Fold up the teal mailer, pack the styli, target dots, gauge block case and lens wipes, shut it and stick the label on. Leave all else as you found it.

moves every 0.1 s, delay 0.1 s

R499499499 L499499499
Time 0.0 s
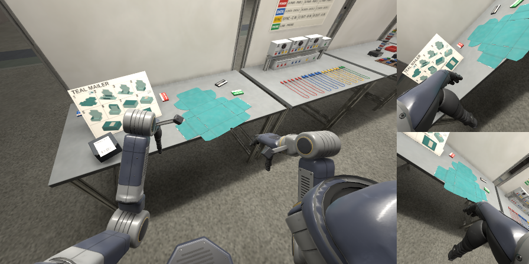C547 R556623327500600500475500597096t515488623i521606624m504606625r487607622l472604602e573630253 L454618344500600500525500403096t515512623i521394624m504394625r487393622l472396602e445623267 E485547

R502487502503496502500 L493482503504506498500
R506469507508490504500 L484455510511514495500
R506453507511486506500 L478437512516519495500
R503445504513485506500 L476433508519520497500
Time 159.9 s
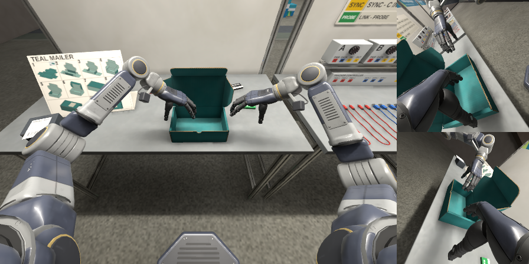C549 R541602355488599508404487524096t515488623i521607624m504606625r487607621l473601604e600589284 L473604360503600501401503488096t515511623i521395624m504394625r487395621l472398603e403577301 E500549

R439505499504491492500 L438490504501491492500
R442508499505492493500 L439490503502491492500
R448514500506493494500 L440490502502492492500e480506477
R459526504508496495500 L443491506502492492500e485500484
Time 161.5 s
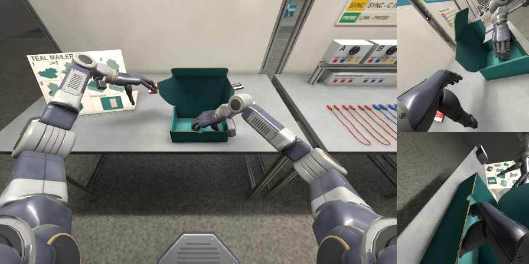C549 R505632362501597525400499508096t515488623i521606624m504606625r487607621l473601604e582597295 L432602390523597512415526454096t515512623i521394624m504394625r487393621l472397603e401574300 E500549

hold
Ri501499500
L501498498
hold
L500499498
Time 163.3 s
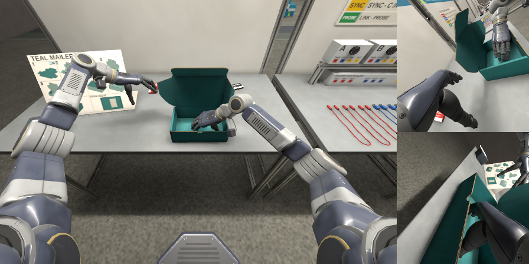C549 R505632362501597525400499508096t515487623i521604624m504606626r487607621l473601604e582597295 L432601390523597512415526454096t515512623i521394624m504394625r487393621l472397603e401574300 E500549

Ri500488503m500500499
hold
hold
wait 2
L515501497e499502499
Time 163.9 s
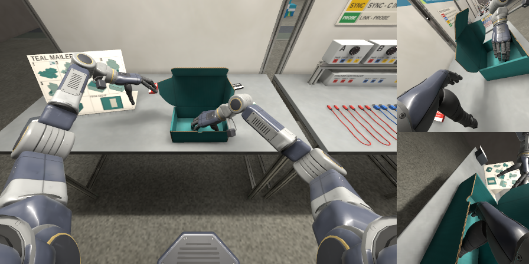C549 R505632362500597525400499508096t515488623i520602625m504607625r487607621l472601604e582597295 L432601390523597512415526454096t515512623i521394624m504394625r487393621l472397603e401574300 E500549

Ri501489502 L527503494
L524503486
L514502478
L510500473
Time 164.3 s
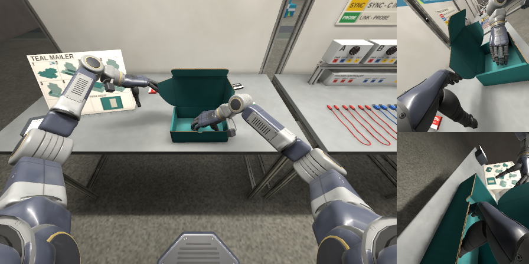C549 R504632362500597525400498508096t515488623i520601625m504607625r487607621l472601604e582597295 L440602386523597512415526454096t515512623i520394624m504394625r487393621l472397603e399577297 E500549

Ri501490502 L512499472i501500500
Ri501490502 L517499474500497500500i501499500e486511482
Ri502491502 L521500477500493500500
L525500480500488500500i502498499
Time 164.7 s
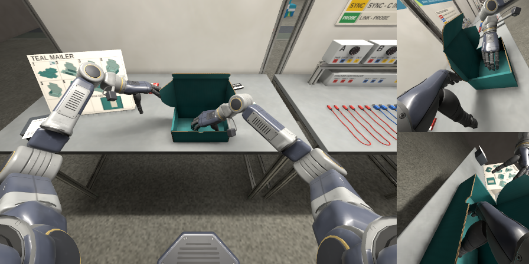C549 R505632362500597525400498508096t515488623i520598626m504607625r487607621l472601604e582597295 L446602375522597514417526451096t515512623i520396625m504394625r487393621l472397603e392584289 E500549

L527500483499484500500
L530500487499483500500i503495498
L531500491501482500500i503493498
L531503496504482497500i503492497
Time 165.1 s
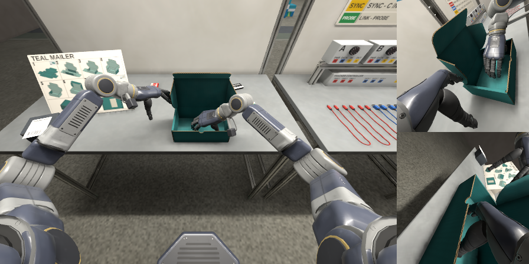C549 R505631363500597525400498508096t515488623i521596626m504607625r487607621l472602604e582597295 L457602369518597518431526432096t515512623i520399626m504394625r487393621l472397603e388587283 E500549

L529505500507483495500i503492497e505510500
L519503501505490496500i502493497e505507501
L505500501501499499500e501501501
L485499502497510503500i501493497
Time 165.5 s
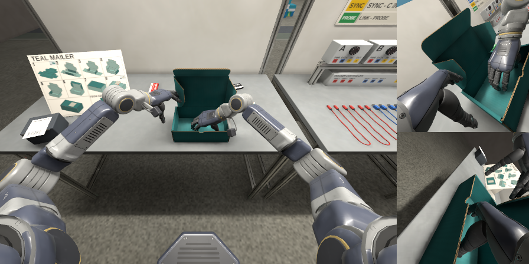C549 R505632363500597525400498508096t515488623i521597626m504607625r487607621l472602604e582597295 L466604369519594528448534422096t515512623i522396625m504394625r487393621l472397603e389590283 E500549

L468497503494520506500i501493497
Ri501494501 L459495506495526505500
L456496509498528502500
L467498508500522499500i499498499
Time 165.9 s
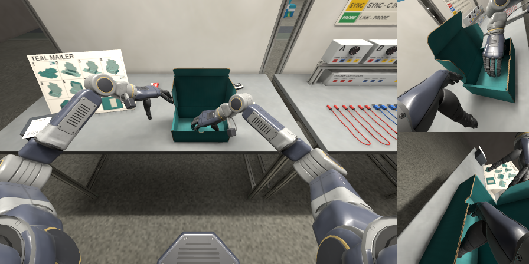C549 R505631363500597525400498508096t515488623i521597626m504607625r487607621l472602604e582597295 L452602370520597516424525440096t515512623i522393624m504394625r487393621l472397603e387585283 E500549

L486499503i499500500
L498499500i499501500
L500499499500500501500
hold
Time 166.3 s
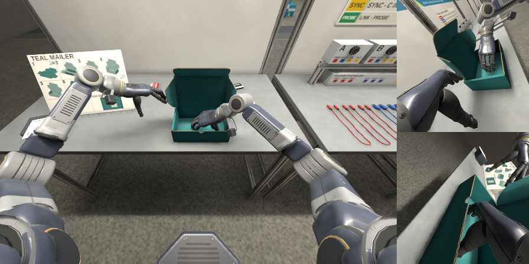C549 R505631363500597525400498508096t515488623i521597626m504607625r487607621l472602604e582597295 L446602372523596513417526451096t515512623i521397625m504394625r487393621l472397603e389584286 E500549

Ri501494502
hold
Ri501495501 L501500500
Ri501496500
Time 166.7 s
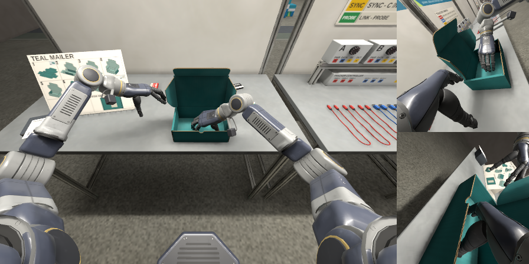C549 R505631363500597525400498508096t515488623i521596627m504607625r487607621l472602604e582597295 L446602372522597513417526451096t515512623i521399626m504394625r487393621l472397603e389584286 E500549

Ri501497500
Ri501498500 L500500500
hold
Ri501497501
Ri501496501
R502501499 L499499496500499500500
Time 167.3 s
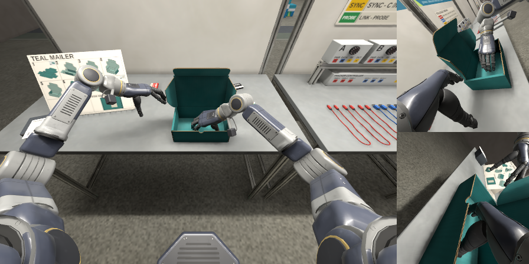C549 R505631363500597525400498508096t515488623i521598626m504607625r487607621l472602604e582597295 L446602372522597513417526451096t515512623i521399626m504394625r487393621l472397603e389584286 E500549

R502482495 L493495478502492498500e484508474
R503459489499501498500 L486490458504484496500e473516449
R506444483498504501500i500506499 L482484447504481495500e474517440
R511445479495507504500i499511498 L480482447503482496500e481514443
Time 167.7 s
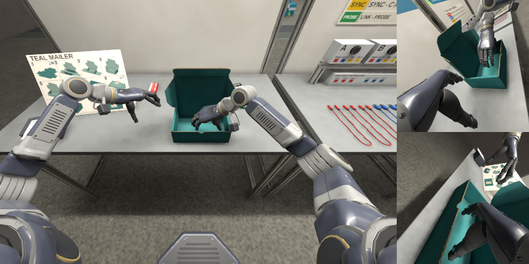C549 R506620359502597524400499509096t515488623i522594627m504607625r487607621l472602604e584593295 L441600359523595520427531439096t515512623i521399626m504394625r487393621l472397603e382588273 E500549

R519452476491511507500e520487493 L478482450501486498500e487508448
R527461474490516510500i500505498e525494484 L476482454500489499500e491503453
R537471471494518509500 L475481455499491500500e493500455
R544479469499518507500i500503499 L475481454499491500500e496499456
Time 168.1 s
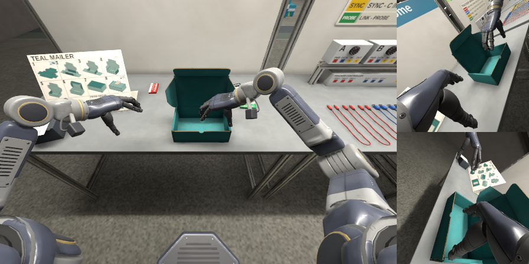C549 R515601349494599513405490529096t515488623i521603625m504607625r487607621l472602604e593588293 L431592339521594528442535426096t515512623i521399626m504394625r487393621l472397603e376592249 E500549

R548482468501517506500 L474480453499491500500e500498456
R549484468501517505500 L474480453499491500500e505504461
R549484469502518505500 L474481454499491500500e511515473
R549485470502518505500 L475482457499491500500e514521485
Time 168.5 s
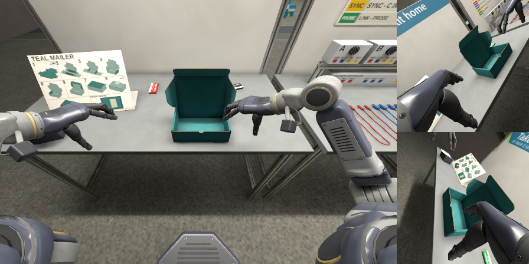C549 R535593335489598518417481553096t515488623i521605624m504607625r487607621l472602603e606593274 L419583320517594531454535418096t515512623i521399626m504394625r487393621l472397603e376593230 E500549

R549485470501518505500 L483488472499494501500e509513495
R549485469502517506500 L494496489
R549485469502517506500
R548485469501518505500
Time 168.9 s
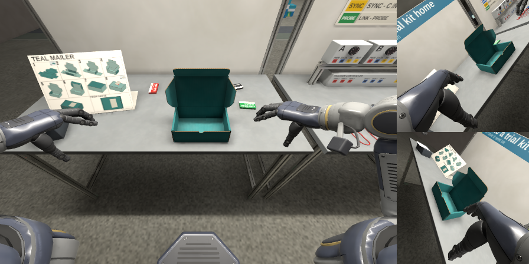C549 R557586322486596525437472572096t515488623i521605624m504607625r487607621l472602603e610600251 L413579310514594532461535415096t515512623i521399626m504394625r487393621l472397603e380600225 E500549

R548484469501518505500
R547485470502517505500
R531490480501510503500
R511496493500503501500
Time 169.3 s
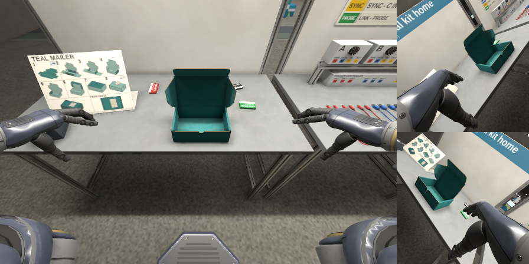C549 R576580310486594532460465585096t515488623i521605624m504607625r487607621l472602603e608605234 L413579310514594531460534415096t515512623i521398626m504394625r487393621l472397603e380599226 E500549

hold
hold
R500500499
hold
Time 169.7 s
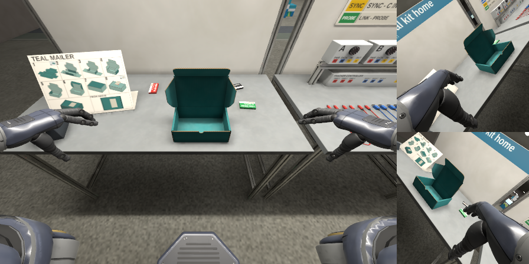C549 R577579309486594531460466585096t515488623i521605624m504607625r487607621l472602603e608605232 L413579310514594531460534415096t515512623i521398626m504394625r487393621l472397603e380599226 E500549

R501500498 L500499498
R502500498 L499499498
hold
hold
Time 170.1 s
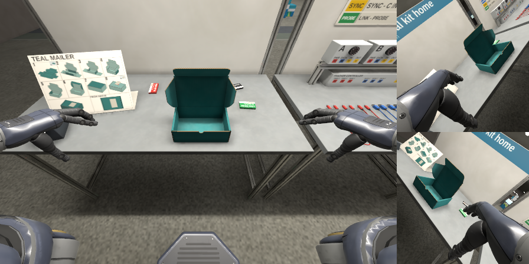C549 R578579309486594531460466585096t515488623i521605624m504607625r487607621l472602603e608605232 L413579310514594531460534415096t515512623i521398626m504394625r487393621l472397603e380599226 E500549

hold
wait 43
B505502493
B517507480
B531513464
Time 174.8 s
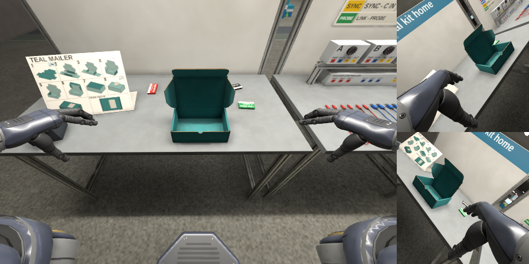C548 R578579310485594532460465585096t515488623i521605624m504607625r487607621l472602603e608605233 L412579310514594531460534415096t515512623i521397625m504394625r487393621l472397603e380599225 E500549

R498501505 B542518450
B550520441
B554521437
L501499499 B553520438
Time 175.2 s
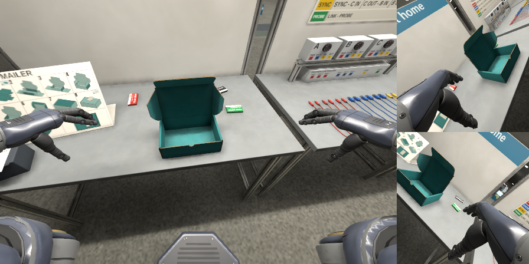C549 R578579309486594531460466585096t515488623i521605624m504607625r487607621l472602603e610605232 L413579310515594531460534415096t515512623i521397625m504394625r487393621l472397603e382599220 E500549

B547518444
B538515454
B527511467
B513506484
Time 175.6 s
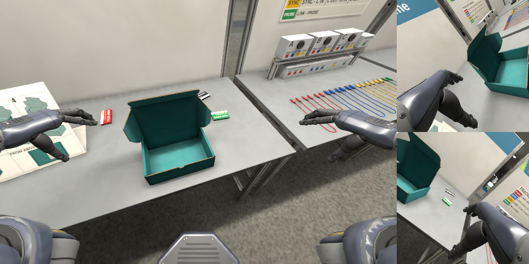C549 R578579308486594531460466585096t515488623i521605624m504607625r487607621l472602603e609605230 L413579309514594530460534415096t515512623i521397625m504394625r487393621l472397603e381599221 E500549

hold
hold
hold
hold
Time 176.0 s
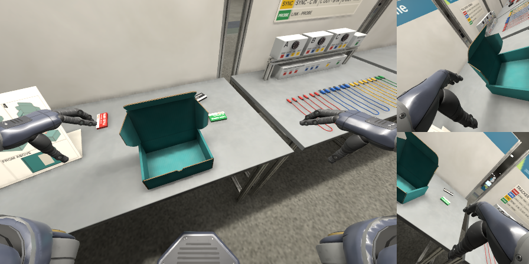C548 R578579309486594532460465585096t515488623i521605624m504607625r487607621l472602603e608605232 L413579310514594531460534415096t515512623i521397625m504394625r487393621l472397603e380599226 E500549

hold
hold
hold
hold
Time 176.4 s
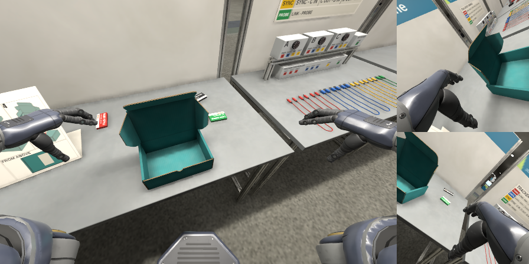C549 R578579309486594531460466585096t515488623i521605624m504607625r487607621l472602603e608605232 L413579310514594531460534415096t515512623i521397625m504394625r487393621l472397603e380599225 E500549

hold
hold
hold
hold
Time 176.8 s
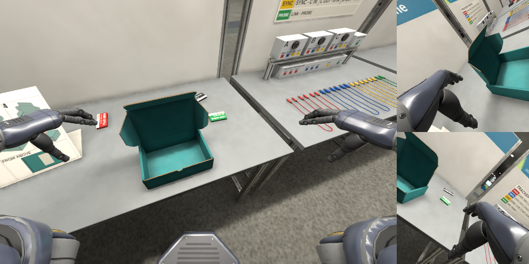C549 R578579309486594531460466585096t515488623i521605624m504607625r487607621l472602603e608605232 L413579310514594531460534415096t515512623i521397625m504394625r487393621l472397603e380599226 E500549

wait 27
Lt500503499i500494497m500498499
Lt499511495i500486493m500492496r500496498l499497498
Lt499518490i500479487m500487492r500491495l499493496
Lt501520486i500478484m500481487r500482488l498485488
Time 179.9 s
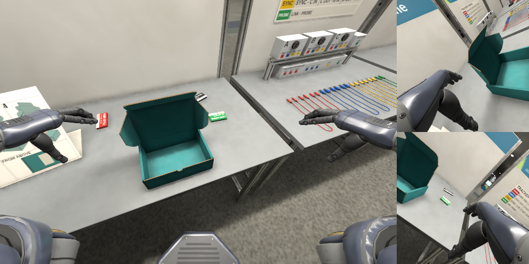C549 R578579309486594531460466585096t515488623i521605624m504607625r487607621l472602603e608605232 L413579310514594531460534415096t515519620i521389622m504388622r487391620l472396603e380599226 E500549

Lt499512490m500487490r500482486l498483485
Lt501506493m500490491
Lt500502497r500493494
hold
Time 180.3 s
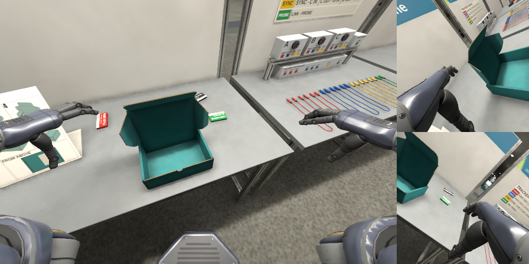C549 R578579309486594531460466585096t515488623i521605624m504607625r487607621l472602603e608605232 L413579310514594531460534415096t515536607i521371608m504371609r487371606l471381591e380599226 E500549

L498501502500499500500t500497503i500505504m500504504r500504504l501500500
L488508520497494500500t500495505i500506505e501509524
L478516538495488500500i500506504m500504504r500505504e502512540
L474520547494485500500t500496504i500504503m500504504r500504503l500499499e499503535
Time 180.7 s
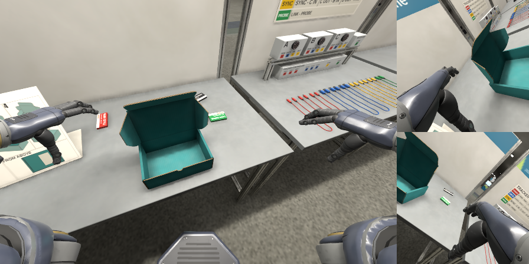C549 R578579309486594531460465585096t515488623i521605624m504607625r487607621l472602603e608605232 L409582316513595529465532412096t515533610i521375612m504374612r487374609l472382591e380601230 E500549

L473520548494485500500t500497502i500501501m500501500e496494527
L472519547494485501500t500488506i500507504m500504501e494489526
L472519547494484501500t500498501i500501501m500501501e494487527
L472519548494484501500t500492504i500505502m500504502
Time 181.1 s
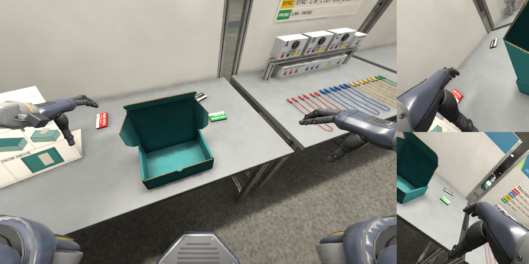C549 R578579309486594531460466585096t515488623i521605624m504607625r487607621l472602603e608605232 L397591337507598521486522403096t515524616i521381615m504378614r487377611l471381590e378599243 E500549

L472520548494485501500t500505498i500497499m500500501
L472520548495485501500t500505497
L472519548495484501500
L472519548494484501500e504480538
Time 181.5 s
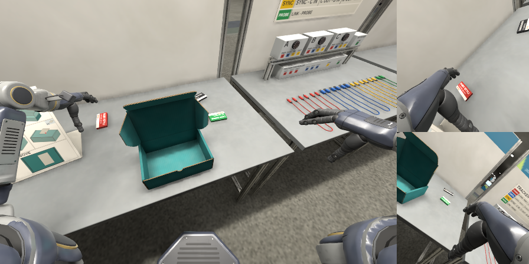C549 R578579309486594531460466585096t515488623i521605624m504607625r487607621l472602603e608605232 L385600358503599512509512401096t515528614i521379614m504378615r487377611l471381590e378594258 E500549

L472519548494485501500e508478541
L472520547495485502500e513478543
L474523543495486502500
L482533529497490501500
